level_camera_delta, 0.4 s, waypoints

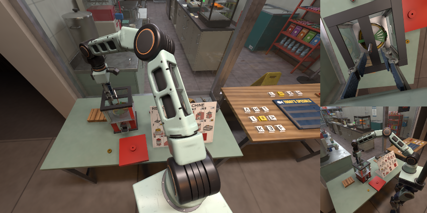R -300 516 544, 0 100 0, 20 0 -98, 44. Base. Camera 823, 0 75 66, 100 0 0

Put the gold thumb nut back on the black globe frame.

R499425490500497500500 B500500500
